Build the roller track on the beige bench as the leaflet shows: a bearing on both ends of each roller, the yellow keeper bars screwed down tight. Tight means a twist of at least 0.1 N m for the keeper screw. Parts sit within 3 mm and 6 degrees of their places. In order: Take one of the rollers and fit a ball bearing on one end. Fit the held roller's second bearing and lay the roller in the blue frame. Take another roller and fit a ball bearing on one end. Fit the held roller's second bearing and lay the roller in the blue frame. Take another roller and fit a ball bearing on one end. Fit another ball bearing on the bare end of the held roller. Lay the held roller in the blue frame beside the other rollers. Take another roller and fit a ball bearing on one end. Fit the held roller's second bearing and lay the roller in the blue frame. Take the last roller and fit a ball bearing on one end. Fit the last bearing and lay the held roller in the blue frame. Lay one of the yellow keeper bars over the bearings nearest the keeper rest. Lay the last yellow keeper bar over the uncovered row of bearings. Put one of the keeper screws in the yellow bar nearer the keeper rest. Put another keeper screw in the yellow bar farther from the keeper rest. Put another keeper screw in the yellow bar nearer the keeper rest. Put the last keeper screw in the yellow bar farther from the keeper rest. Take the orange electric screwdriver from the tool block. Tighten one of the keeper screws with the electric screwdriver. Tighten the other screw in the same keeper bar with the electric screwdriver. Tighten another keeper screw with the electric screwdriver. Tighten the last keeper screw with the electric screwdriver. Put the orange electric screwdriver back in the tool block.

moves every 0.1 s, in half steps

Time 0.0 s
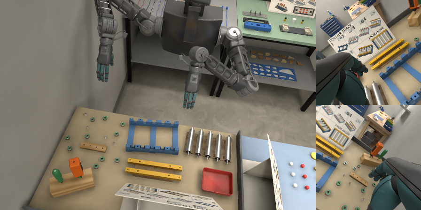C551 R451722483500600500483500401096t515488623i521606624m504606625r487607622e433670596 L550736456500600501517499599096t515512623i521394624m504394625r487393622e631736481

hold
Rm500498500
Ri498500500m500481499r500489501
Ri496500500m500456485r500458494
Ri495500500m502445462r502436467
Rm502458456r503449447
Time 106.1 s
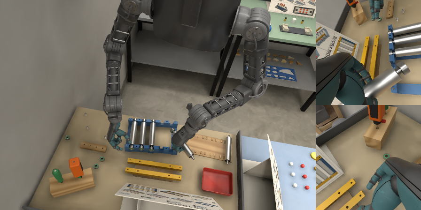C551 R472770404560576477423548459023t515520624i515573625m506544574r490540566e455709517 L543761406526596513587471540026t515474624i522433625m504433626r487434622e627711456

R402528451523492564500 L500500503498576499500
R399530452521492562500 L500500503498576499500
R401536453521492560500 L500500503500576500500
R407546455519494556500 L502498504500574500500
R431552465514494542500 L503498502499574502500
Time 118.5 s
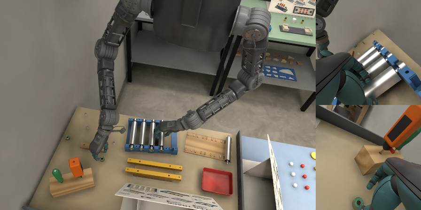C551 R445787401500600500443500418023t515520624i515574626m506543574r490540566e446706506 L522792438478597498597522491028t516476624i521432625m504433626r487433621e626711472

L514444498t500503500i500496500m500496500r500496500
L546432491499502494500r500497500
L584440487500504490500i500498500m500497500r500498500
L611462479498504486500r500498501e584462497
L622484478499504484500e583456491
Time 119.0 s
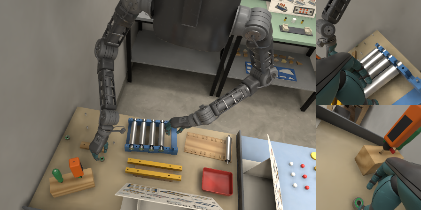C551 R445787401500600500443500418023t515520624i515574626m506543574r490540566e446706506 L540778434484599498598515488034t515478624i521429625m504428625r487429621e641705473

L627498478500506483500e581452484
L628498477500506480500
L626498475498506479500
L624498479500506480500
L625500477500506480500
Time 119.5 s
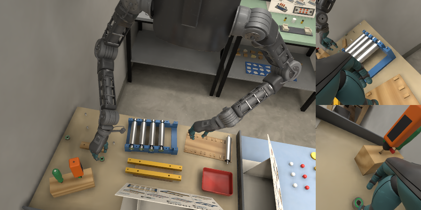C551 R445787401500600500443500418023t515520624i515574626m506543574r490540566e446706506 L573777428501600497599499483034t515478624i521429625m504428625r487428622e660691468

L626500475500506480500e558432475
L627500478500506480500e554430477
L627502478498506482500e549428474
L622506478497506483500e542432473
L611512479499504484500
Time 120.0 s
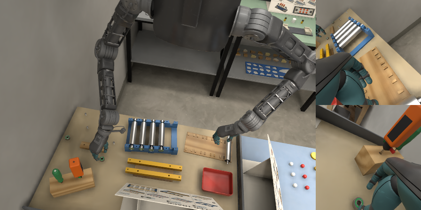C551 R445787401500600500443500418023t515520624i515574626m506543574r490540566e446706506 L605778422516599495596483479034t515478624i521429625m504428625r487428622e674673461

L577526486500502490500
L542536493
L514528498501500498500
hold
hold
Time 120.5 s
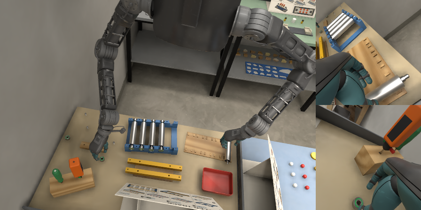C551 R445787401500600500443500418023t515520624i515574626m506543574r490540566e446706506 L613783421519598496595480478034t515478624i521429625m504428625r487428622e674672460

hold
hold
R499518502 L500522500498500499500t500503500i500497500m500498500r500497500
R499536502 L501542498
R498544503 L500552500m500498500
R500538500 L498546499
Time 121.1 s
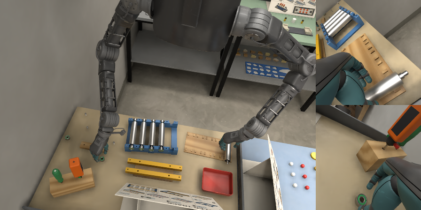C551 R445793401500600501443501418023t515520624i515574626m506543574r490540566e448707504 L613790421520598495595479478039t515480624i521426625m504426625r487425622e671677461

R501530498 L498536499
R500522500 L500526500
R500512500 L500514500
hold
L500500500
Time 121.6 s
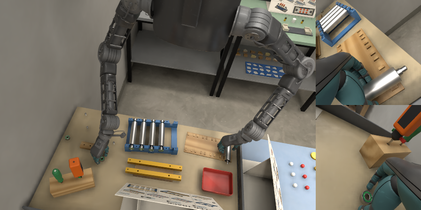C551 R445798401500600500443500418023t515520624i515573625m506543574r490540566e450708502 L613796420520598495595479478039t515481624i521426625m504426625r487425622e668681462

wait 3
Rt500504500i500495500 Lt500495500i500504500m500505500r500505500
hold
Rt500504500i500494500 L500500500501500498500t500495500i500504500m500505500r500505500
Rt500503500i500494500 Lt500496500i500504500m500505500r500505500
Rt500503500i500494499 Lt500496500i500504500m500501500r500505500
